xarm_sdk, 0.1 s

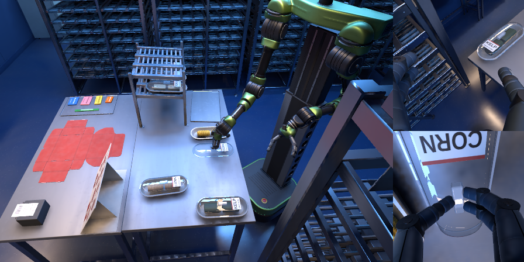R 497 -177 47, 20 -5 -98, 48 88 5, 10, tips 0 -13 144, 12 13 145, -12 13 146. L 381 248 324, 73 46 -51, 32 -88 -34, 116, tips 0 68 146, 12 -66 147, -12 -66 147. Base. Camera 1218 717 1289, -39 -61 -69, -84 54 0
right.set_servo_cartesian([497.4, -176.5, 47.3, 176.9, 11.3, 150.9])
right.set_gripper_position(65)
right.move_thumb(0.0, -13.4, 143.5)
right.move_index(11.5, 13.2, 145.4)
right.move_middle(-11.5, 13.3, 145.6)
left.set_servo_cartesian([380.7, 248.1, 323.7, -145.9, -52.4, -8.4])
left.set_gripper_position(785)
left.move_thumb(0.0, 67.6, 145.9)
left.move_index(11.5, -65.7, 146.6)
left.move_middle(-11.5, -66.3, 147.0)
base.move(0.0, 0.0, 0.0)

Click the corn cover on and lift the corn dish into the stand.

right.set_servo_cartesian([496.8, -178.8, 84.7, 177.0, 11.3, 150.9])
right.set_gripper_position(0)
right.move_thumb(0.0, 12.3, 129.3)
right.move_index(11.5, -7.9, 135.7)
right.move_middle(-11.5, -8.6, 134.6)
left.set_servo_cartesian([380.6, 248.1, 323.7, -145.9, -52.4, -8.5])
left.move_thumb(0.0, 67.0, 145.9)
left.move_index(11.5, -65.7, 146.4)
left.move_middle(-11.5, -66.3, 147.1)
base.move(-0.1, 0.0, 0.0)
